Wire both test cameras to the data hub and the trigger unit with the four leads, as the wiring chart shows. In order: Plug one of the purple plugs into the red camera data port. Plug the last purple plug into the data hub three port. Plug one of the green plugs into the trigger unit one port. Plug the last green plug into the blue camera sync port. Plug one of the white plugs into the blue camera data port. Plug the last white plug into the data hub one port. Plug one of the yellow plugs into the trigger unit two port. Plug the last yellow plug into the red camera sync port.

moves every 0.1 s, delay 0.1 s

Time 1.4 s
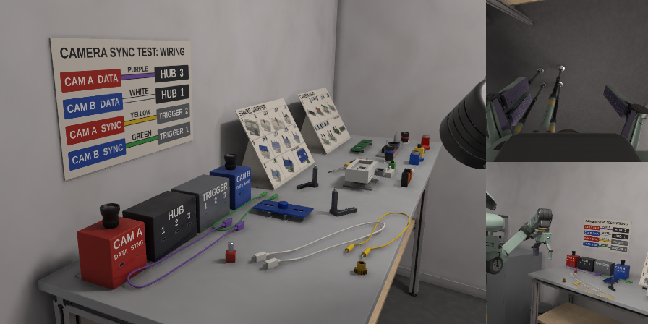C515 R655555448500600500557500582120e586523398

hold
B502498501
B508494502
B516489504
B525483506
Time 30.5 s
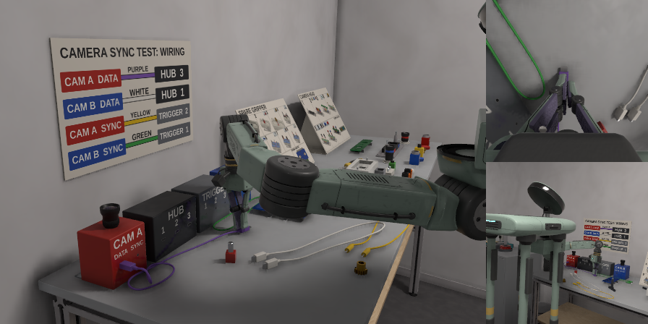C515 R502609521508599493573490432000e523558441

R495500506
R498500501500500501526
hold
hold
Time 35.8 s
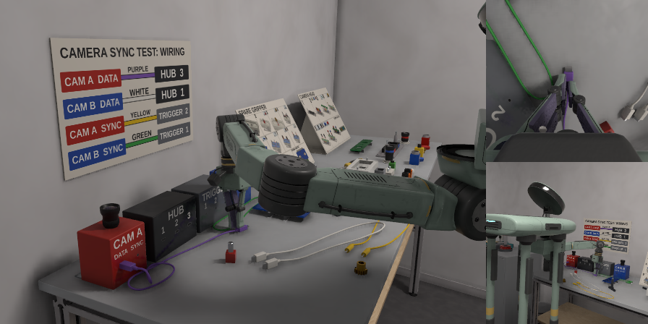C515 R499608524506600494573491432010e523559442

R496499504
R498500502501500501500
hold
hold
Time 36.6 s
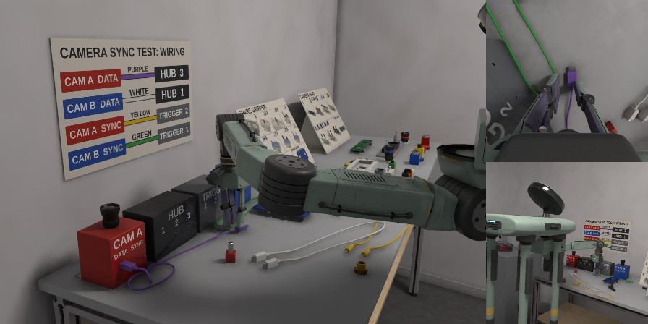C515 R498608524506600494573491432026e523559443

R506503494499500500500
R505506495504500504500
R502507498507500507490e503502478
R500505499505500505500
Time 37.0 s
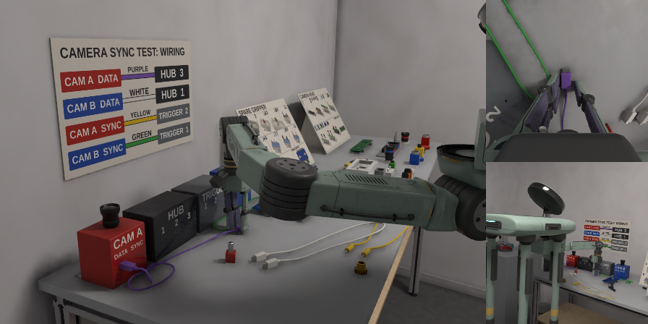C515 R500610523502600498573497432026e524560438

R499503500
R500502501501500500500
hold
hold
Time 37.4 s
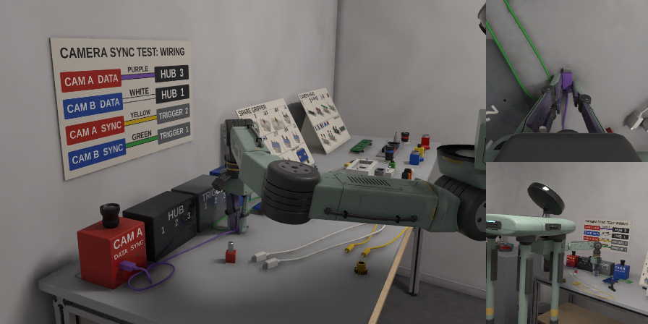C515 R500611523500600500573500432017e524560436

hold
hold
R500501500500500500491
R500501500500500500491
R500501500500500500492
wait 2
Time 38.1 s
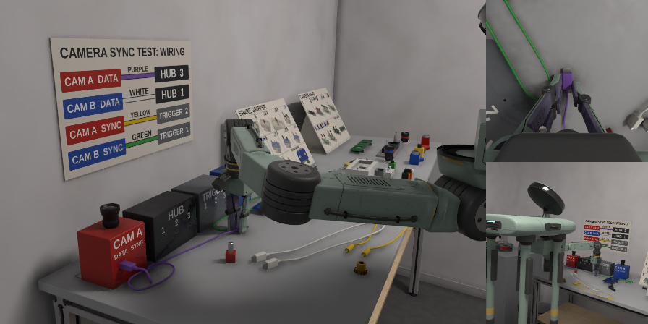C515 R500611523500600500573500432016e524560436

hold
R500497500500499500500
R500489500500498500500
R499482499500492500500
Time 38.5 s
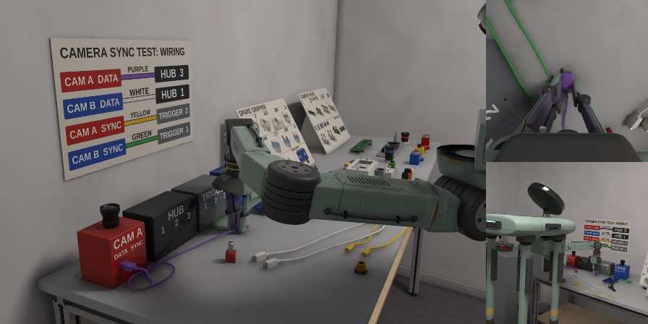C515 R500609523500600500574500433016e524559436

R499481498500481500500
R497480496500471500500e503485498
R495479494500465499500e504482497
R492479489500460499500e505483494
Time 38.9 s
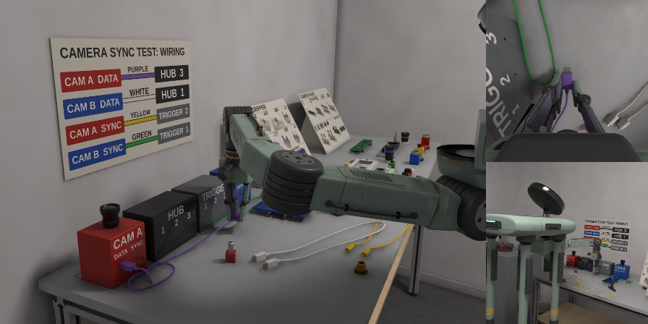C515 R499600521500600500594500465016e525553436

R489483485500458500500e505487491
R485488482500458500500e506489487
R484493480501458500500e506491485
R484497479500458500500e506492486
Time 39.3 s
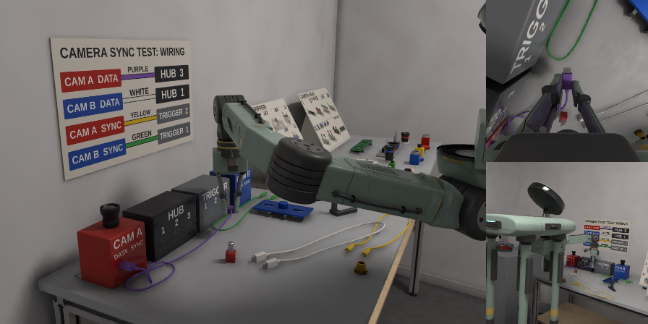C515 R493595514500600501596500526016e528548431

R484500478500458500500e506494485
R484501479500458500500e505495488
R483502481500460501500e505496489
R483506485500467501500e503498493
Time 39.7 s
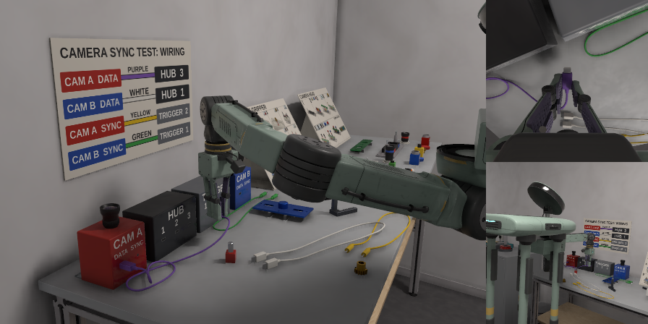C515 R487595505499600501564500577016e530546426

R482512491500478501500
R484514498500490500500
R486513504500497500500
R490508505
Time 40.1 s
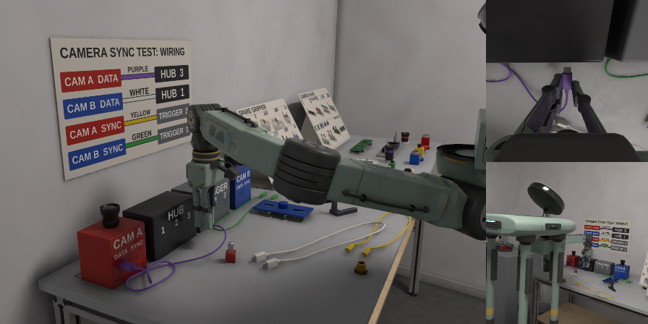C515 R480600503499600501546500589016e529548427

hold
R499500500
hold
hold
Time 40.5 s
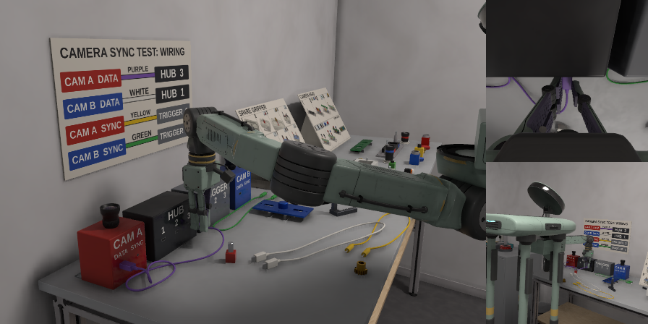C515 R478601503499600501546500589016e528549428

R499500501500499500500
R498500501
R497501502501499501500
R497501502
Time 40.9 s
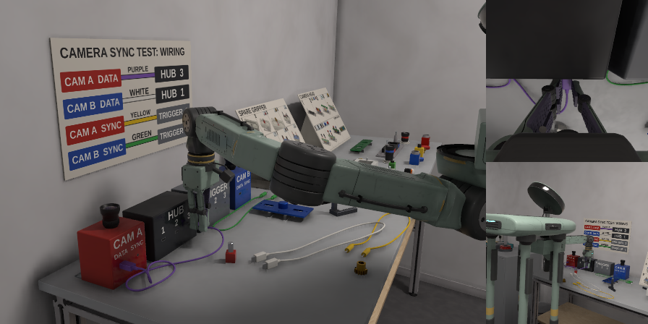C515 R477601504498600501545500589016e528549428

R496500502500500500500
R495500502
R494499503
R493500503
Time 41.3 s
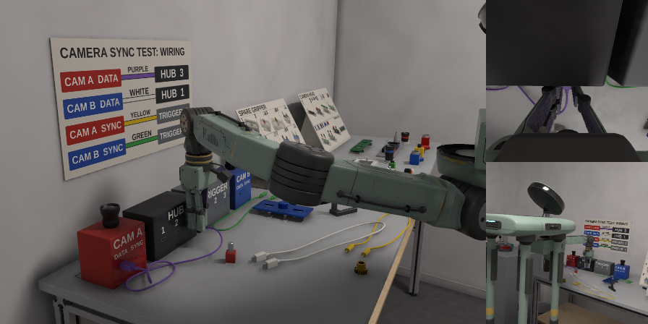C515 R476601505499600501545500589016e528550430

R492500504
R493500503
R495500502
hold
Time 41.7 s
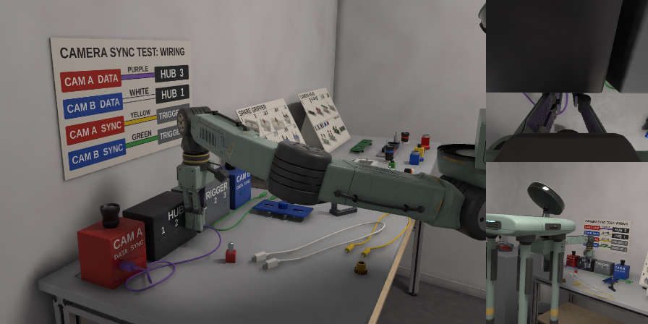C515 R475601505500600501545500589016e527550432

hold
R498500500501500502514
R500500499501500502512
hold
R502498499
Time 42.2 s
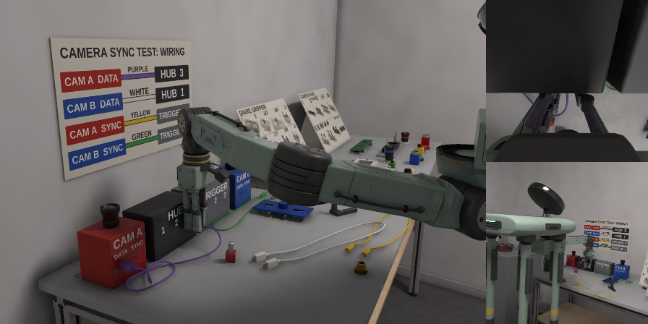C515 R475601505498600501545500589028e527550430

R503490499e503491498
R504480500500501500500
R510468505500505500500
R516463514500511500500
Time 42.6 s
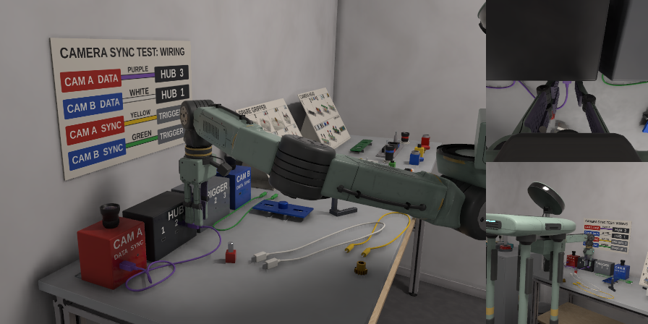C515 R477593506498600502548500588028e529545430

R525471532499522499500e500486522
R532483549499530499500e497492533
R535494557499533500500e495499538
R536498559500535500500e495502542
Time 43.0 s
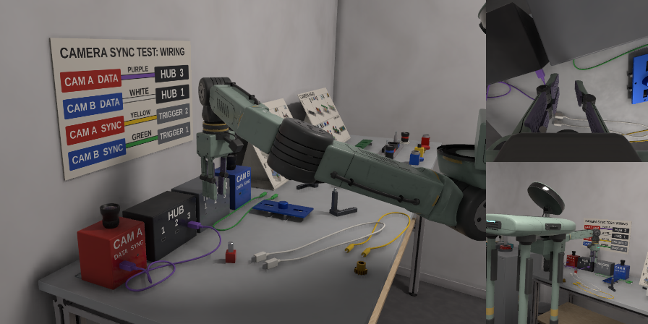C515 R489585524499600501578500563028e527542443

R537500560500535499500e497502546
R536501560499534499500e500503550
R535501560500535500500e503503552
R536500561500535500500e507504555
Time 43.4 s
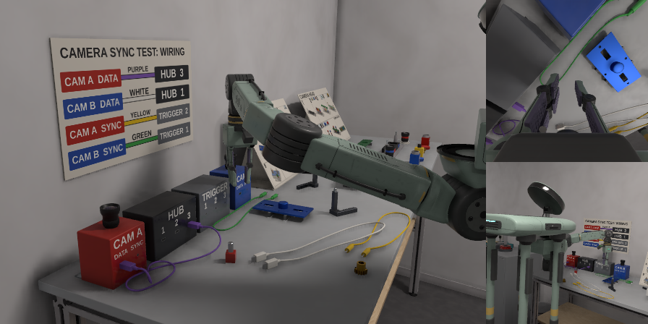C515 R504585550500600500599500516028e527543464

R536500560500535500500e511505556
R536501560500535500500e516505557
R534506558500534501500e520505555
R531512553500530501500e521509549
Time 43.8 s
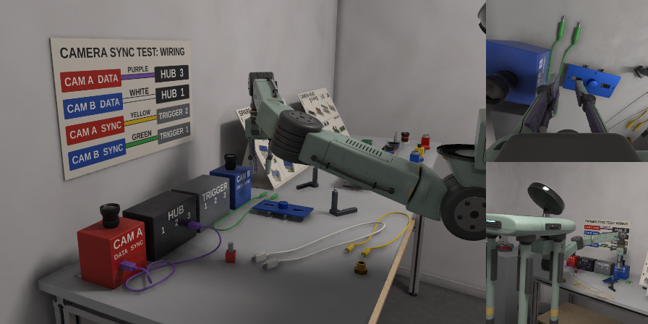C515 R519586576500600499593499464028e534545489

R522523538501518501500e513513533
R512533522501506501500e504516516
R504532509
R501523503
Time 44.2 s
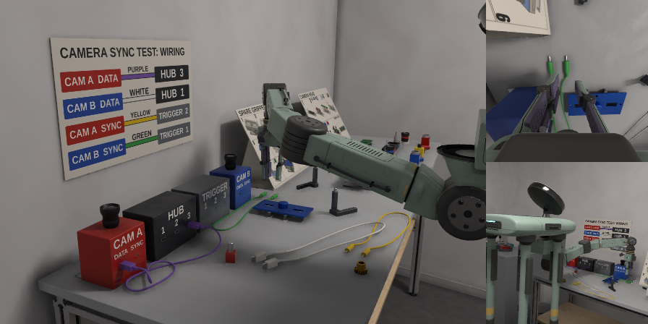C515 R526597587500600499586500449028e537551499

R500512500
hold
hold
R499500499
R500501500
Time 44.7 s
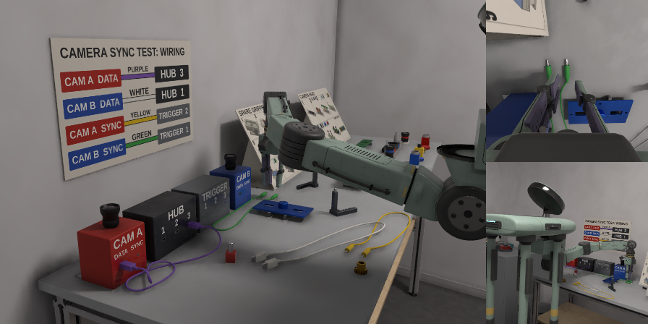C515 R526600587499600500586500450028e536553498

R500507501500499500500
R501513502500498500500
R501519502500497500500
R501521502
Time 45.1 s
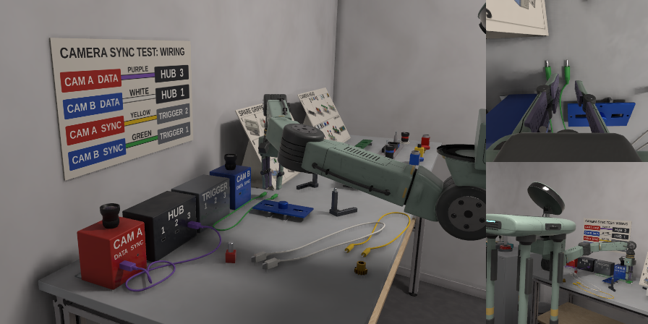C515 R526604588499600500587500451028e536555499

R501518501
R500513500e498505498
R500507500e499501498
Re500499499
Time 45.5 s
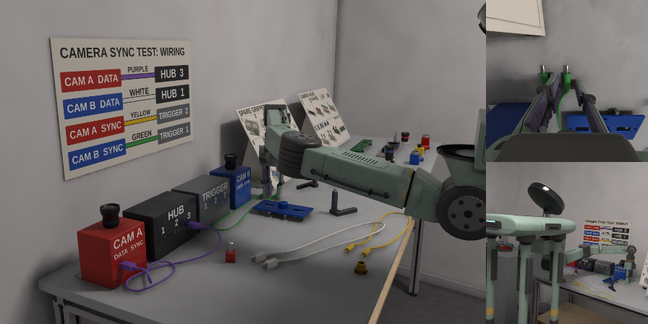C515 R527611588499600500588500452028e535558499

hold
R500500500500499500472
hold
hold
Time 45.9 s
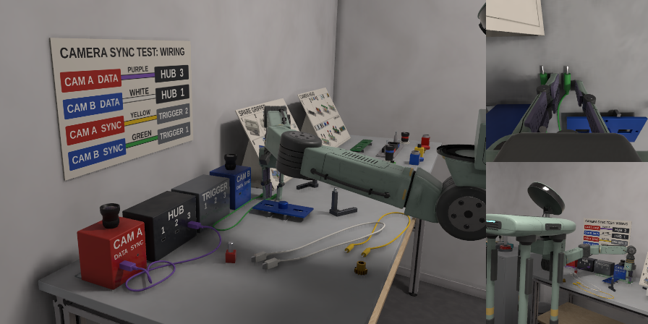C515 R527611588499600500588500453027e535558498

hold
hold
hold
hold
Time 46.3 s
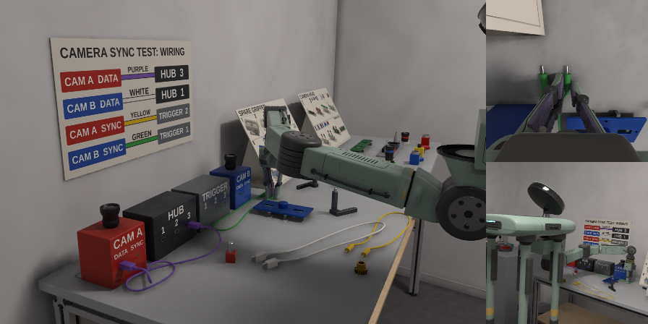C515 R527611588499600500588500453011e535558498

hold
hold
hold
R500490499
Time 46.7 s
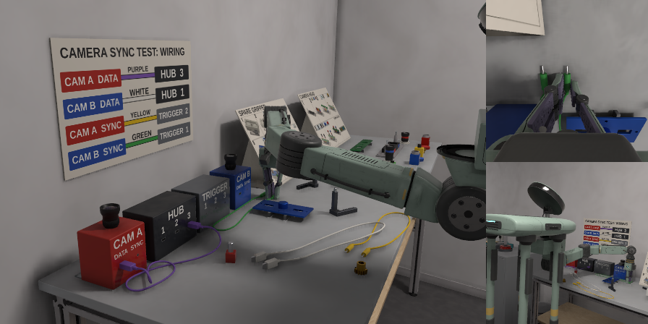C515 R527611588499600500588500453011e535558498

R499479498
R497468495500494500500
R495460490500486499500e501479493
R490457478500477499500e496476482
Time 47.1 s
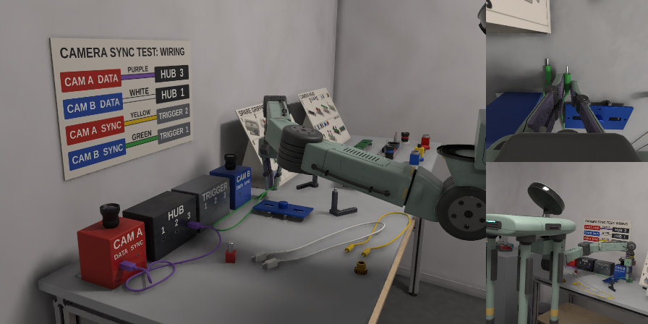C515 R526599586500600500593500462011e535552497

R485458467500469500500e492476470
R480470455501465500500e486481457
R476483447500464499500e485485448
R473493442500463499500
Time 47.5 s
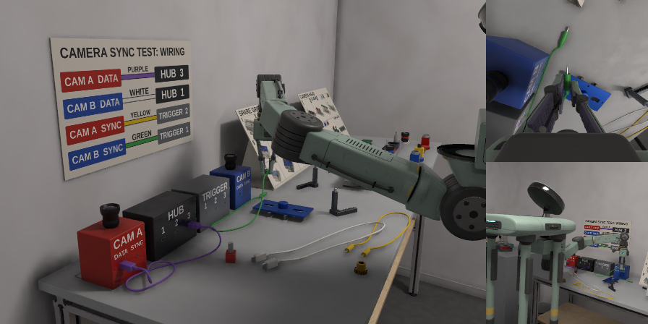C515 R518585568499600501599501510011e530543479

R473497441500463499500
R473500441500464500500e492496444
R472501441500464500500e497494444
R472502441500464500500e501494446
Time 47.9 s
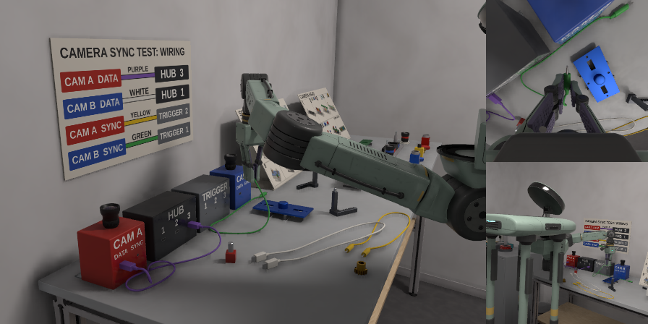C515 R507585543498600502580500560011e527541455

R472504442500464500500e504496449
R472512447500471500500e504502455
R472522455500480500500e503508463
R478531476500490500500e499514480
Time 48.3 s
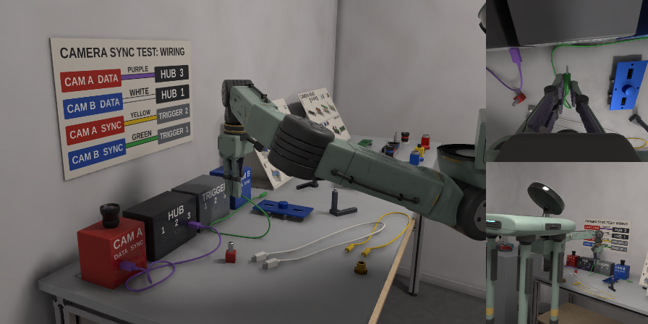C515 R495590520497600502548500588011e529542435

R484534495e495516497
R488528505
R489517506
R493507504
